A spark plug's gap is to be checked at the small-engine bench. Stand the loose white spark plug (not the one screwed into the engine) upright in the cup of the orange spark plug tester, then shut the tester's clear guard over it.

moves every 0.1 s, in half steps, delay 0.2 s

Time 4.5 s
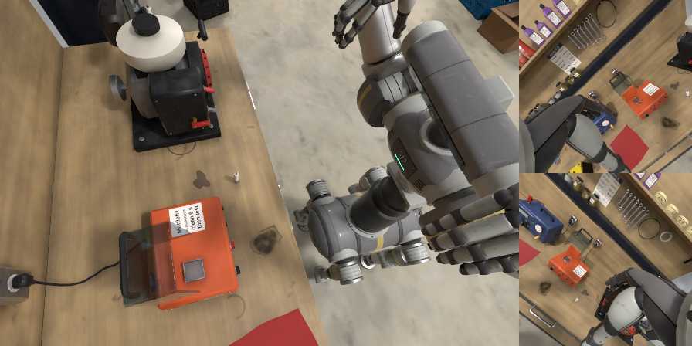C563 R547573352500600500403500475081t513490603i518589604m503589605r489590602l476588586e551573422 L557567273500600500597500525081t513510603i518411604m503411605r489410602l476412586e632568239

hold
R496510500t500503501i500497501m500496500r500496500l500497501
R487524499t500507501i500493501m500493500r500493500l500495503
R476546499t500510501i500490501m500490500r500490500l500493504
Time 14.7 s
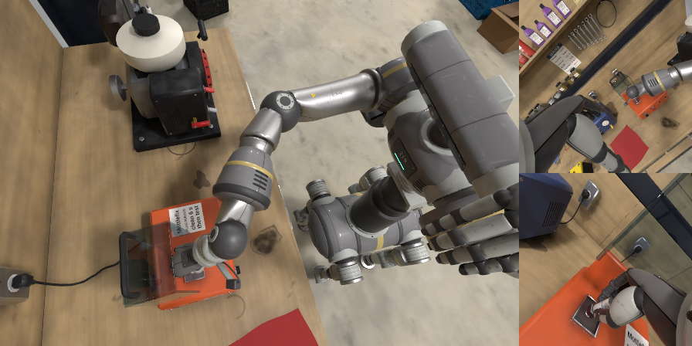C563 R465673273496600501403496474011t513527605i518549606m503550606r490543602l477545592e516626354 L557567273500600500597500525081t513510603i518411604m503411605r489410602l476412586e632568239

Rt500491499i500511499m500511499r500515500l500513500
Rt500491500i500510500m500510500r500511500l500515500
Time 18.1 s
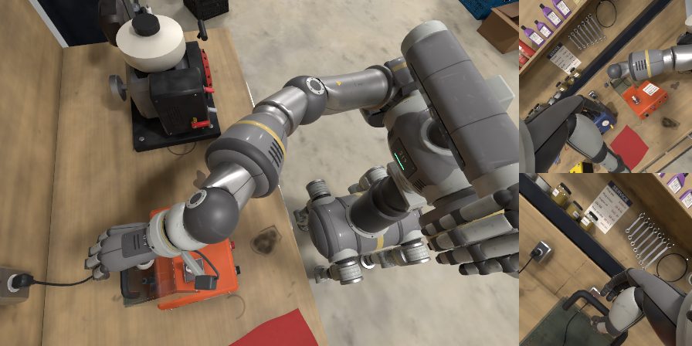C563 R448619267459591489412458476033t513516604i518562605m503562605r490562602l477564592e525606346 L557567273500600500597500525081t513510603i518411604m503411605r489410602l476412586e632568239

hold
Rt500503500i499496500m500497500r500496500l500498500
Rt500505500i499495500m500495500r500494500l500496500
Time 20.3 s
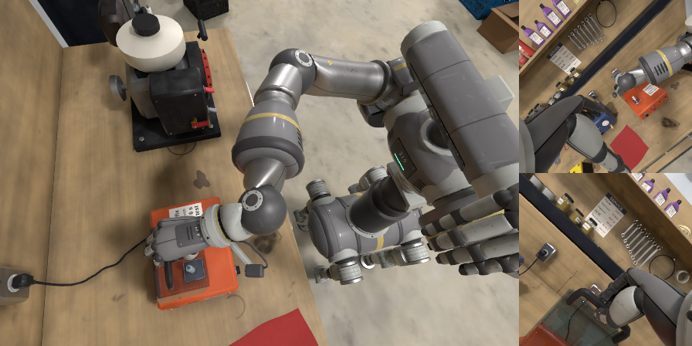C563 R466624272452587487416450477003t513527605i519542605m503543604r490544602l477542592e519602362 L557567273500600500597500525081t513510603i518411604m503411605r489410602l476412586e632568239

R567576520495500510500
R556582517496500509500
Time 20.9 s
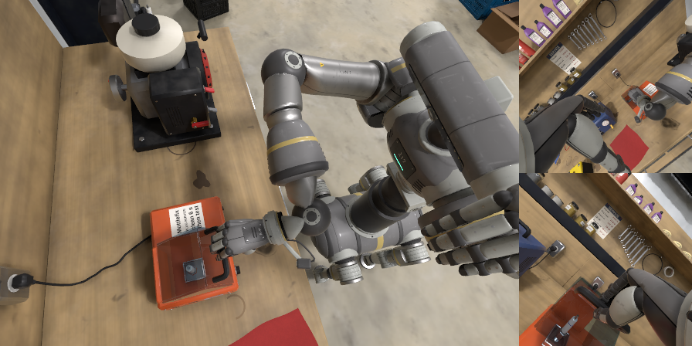C563 R486647277441579485424439479002t514527605i518541605m504542604r490543602l477542592e516608366 L557567273500600500597500525081t513510603i518411604m503411605r489410602l476412586e632569239

R508560502496500505500
R503548501498500504500
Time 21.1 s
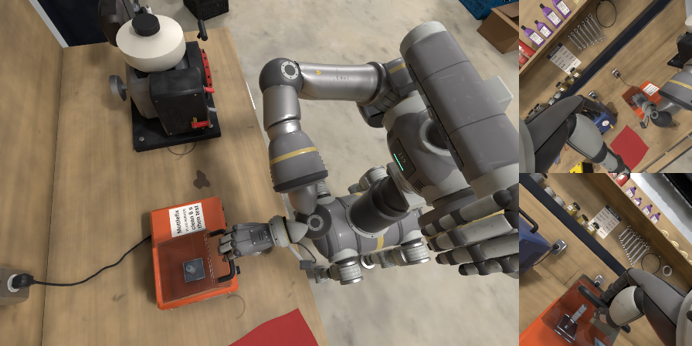C563 R488656278438577484426436480002t514527605i518541605m504543604r490543602l477542592e515613364 L557567273500600500597500525081t513510603i518411604m503411605r489410602l476412586e632569239

R500540500498500501500
R500530500498500501500
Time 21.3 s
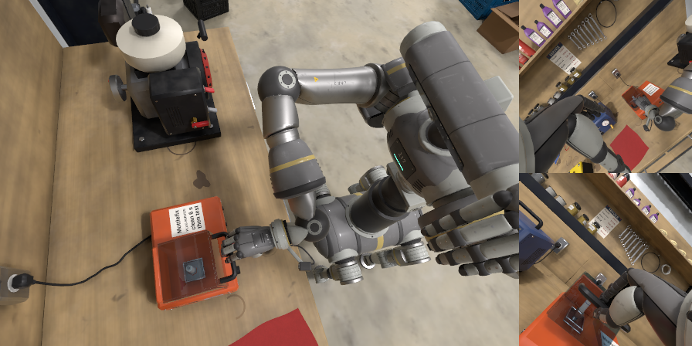C563 R489662278436575483427434481003t514527605i518542605m504543604r490544602l477542592e514617363 L557567273500600500597500525081t513510603i518411604m503411605r489410602l476412586e632569239

R500522500
R502514499
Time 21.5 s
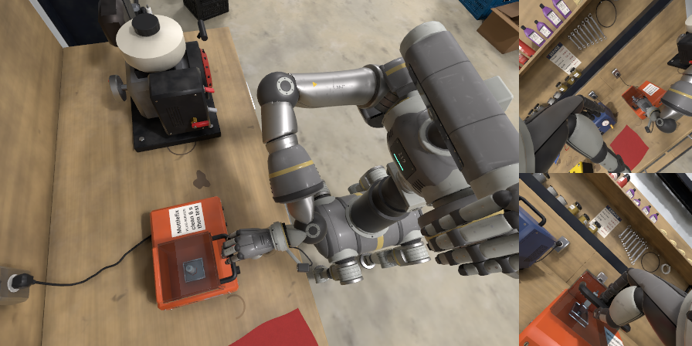C563 R488666278435574483428433481003t514527605i518542605m504543604r490544602l477542592e514619362 L557567273500600500597500525081t513510603i518411604m503411605r489410602l476412586e632569239

R502512499499498498500
Rt500518493m500498500r500497498l499497499
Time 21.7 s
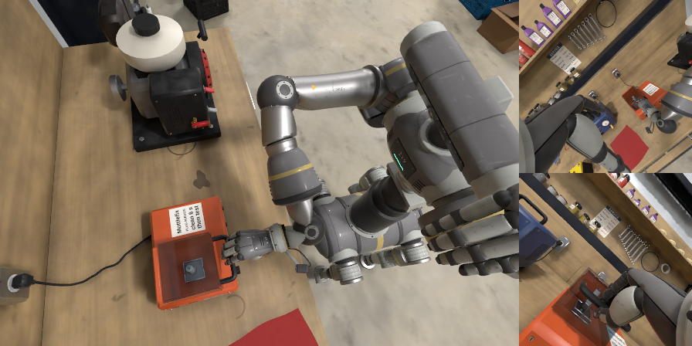C563 R488668278434574483429432481002t514528605i518542605m504543604r490544602l477542592e514620361 L557567273500600500597500525081t513510603i518411604m503411605r489410602l476412586e632569239

hold
hold
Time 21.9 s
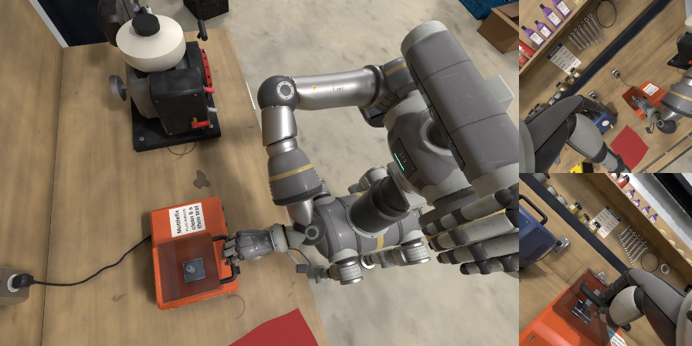C563 R488668278434573483429432481002t514529604i518543606m504543604r490544602l477543592e514621361 L558567273500600500597500525081t513510603i518411604m503411605r489410602l476412586e632568239

Rt500509497i499495498m500499499r500498499l500499500
Rt501500500i500499500m500501500r500500501l501500500
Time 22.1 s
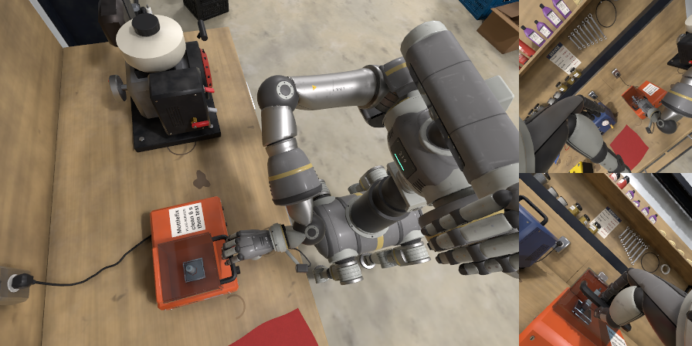C563 R488668278434573483429432481002t513529604i518543606m504543605r490544602l477543592e514621361 L557567273500600500597500525081t513510603i518411604m503411605r489410602l476412586e632569239

Rt500499500i500501500
R500508500499500498500m500501500r500501500l499500500
Rt500498500i500500499m500502500l499501500
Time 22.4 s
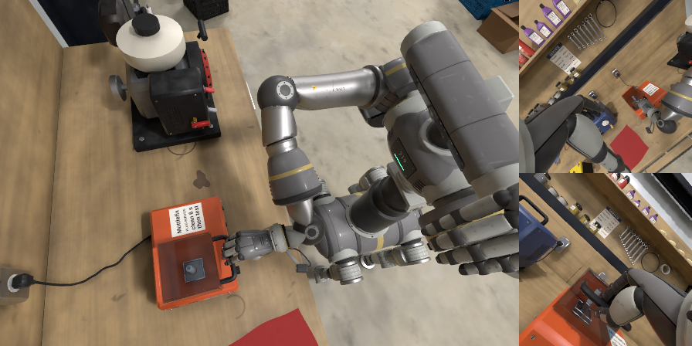C563 R488668278434573483429432481003t513529604i518544606m504543605r489545602l477545593e514621361 L557567273500600500597500525081t513510603i518411604m503411605r489410602l476412586e632569239

Rt500498500i500501500r500502499l499501500
Rt500495500i500505500m500505500r500505500l500503499
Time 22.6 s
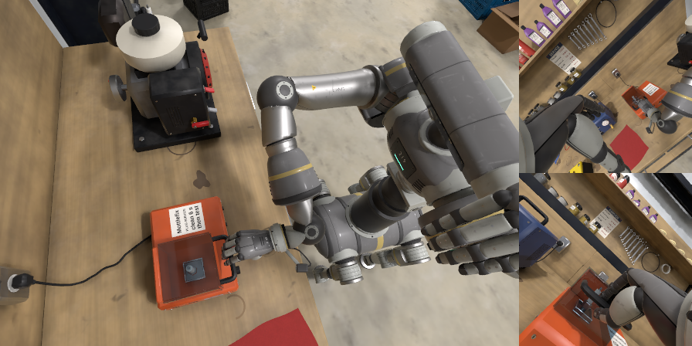C563 R488669278434573482429432481004t513528604i518545606m504544605r489545603l477546593e514621361 L557567273500600500597500525081t513510603i518411604m503411605r489410602l476412586e632569239

Rt500493500i500514500m500510500r501510500l501508498
Rt500491500i500514499m500512500r500510500l501513498
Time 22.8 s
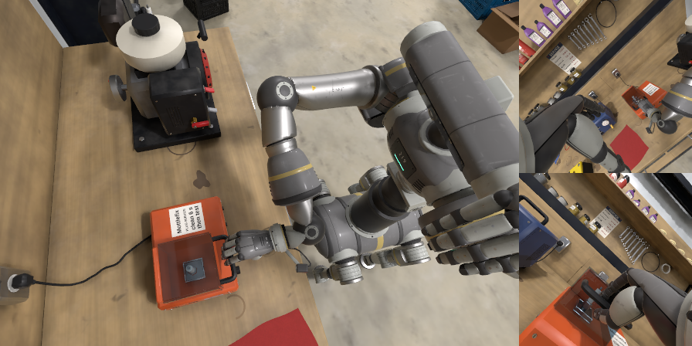C563 R488669278434573482429432481006t513527604i518545606m504545605r489546602l477548593e514621361 L557567273500600500597500525081t513510603i518411604m503411605r489410602l476412586e632569239

Rt499494500i500509499r500509500l501510498
Rt499498500r500505500l499507500
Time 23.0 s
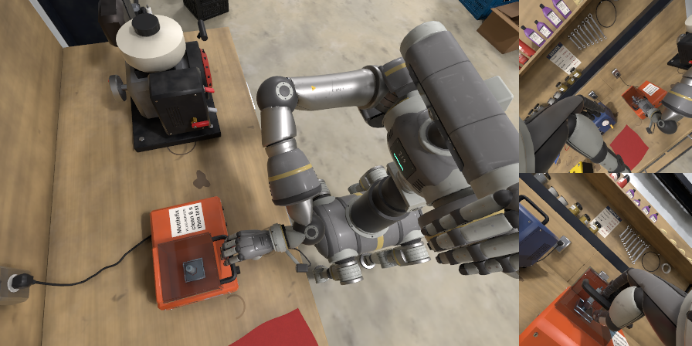C563 R488669278435574482429432481014t513523604i518550606m504550605r489551602l477551592e514621361 L557567273500600500597500525081t513510603i518411604m503411605r489410602l476412586e632569239

Rt500501500l499502500
R508492502m499501500
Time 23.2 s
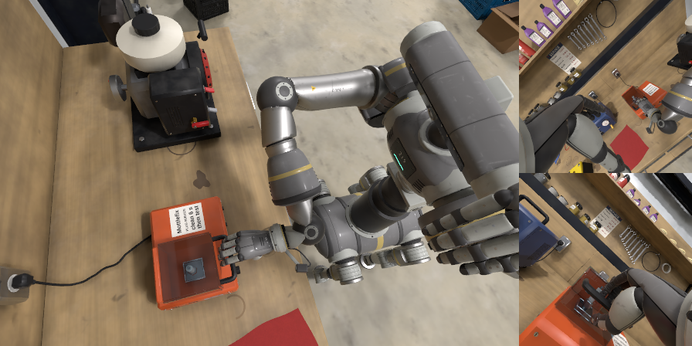C563 R488669278435574482429432481027t513518604i518559605m504557605r490557602l478560591e514621361 L557567273500600500597500525081t513510603i518411604m503411605r489410602l476412586e632569239

R520476506t500501500
R530458510501500497500
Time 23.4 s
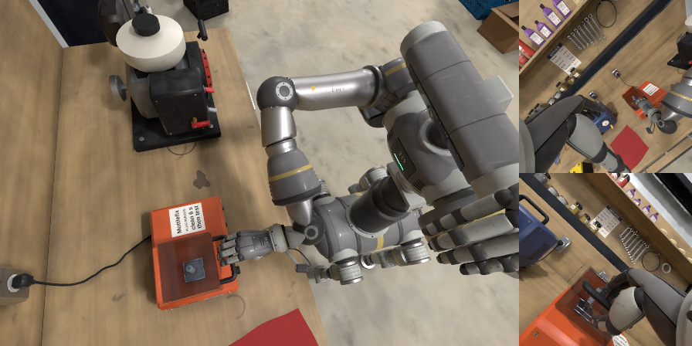C563 R488669278435574482429432481028t513518604i518559605m504558605r490560602l477562591e514621361 L557567273500600500597500525081t513510603i518411604m503411605r489410602l476412586e632569239

R535444514
R529436517503500489500
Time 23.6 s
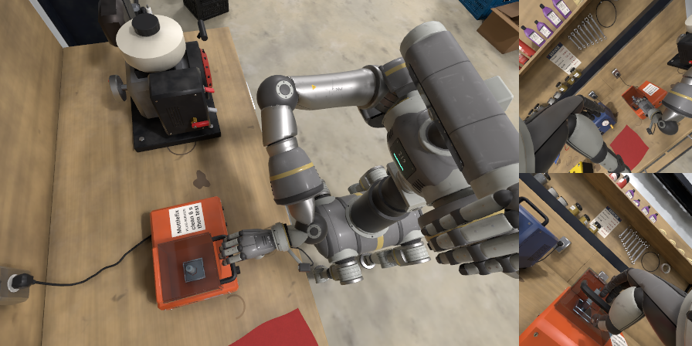C563 R490667279435574482429433481027t513519604i518559605m503559605r490560602l477561591e514620361 L557567273500600500597500525081t513510603i518411604m503411605r489410602l476412586e632569239

R522428519507502477500e502460537
R514424519510500470500
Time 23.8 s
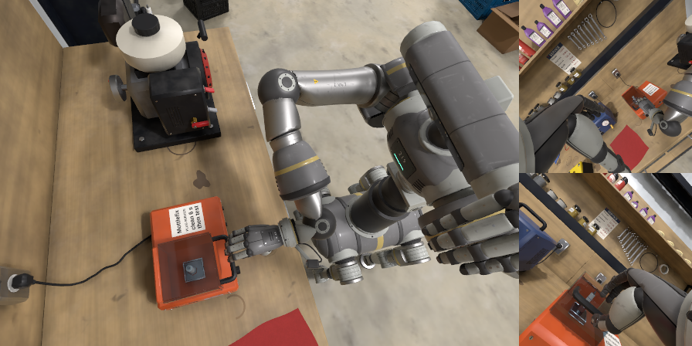C563 R494661280436575482428433481028t513519604i518559605m503559605r490560602l477561591e515616363 L558567273500600500597500525081t513510603i518411604m503411605r489410602l476412586e632569239

R513424520509500469500
R511432517507500474500
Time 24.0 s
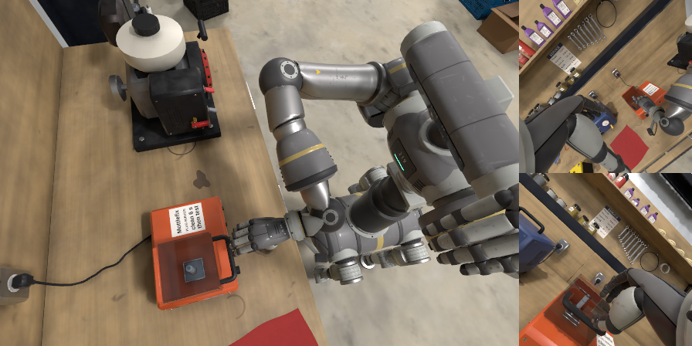C563 R497654282442580484423440480028t513519604i518559605m503559605r490560602l477561591e515611366 L557567273500600500597500525081t513510603i518411604m503411605r489410602l476412586e632568239

R508448514506500480500
R505468508503500486500
